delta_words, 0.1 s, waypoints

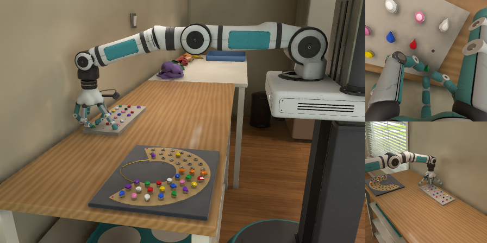R -357 417 1116, -3 100 0, -74 -2 -68, 22, tips 0 -19 133, 113 -36 129, 11 15 133, -11 15 133, -113 -36 129. Base. Camera 444, 0 34 94, 100 1 0

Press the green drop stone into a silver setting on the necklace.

R down 13 away 1 tipright 1 open 1t500501501i500500500m500500500r500500500l500500500 B500500500
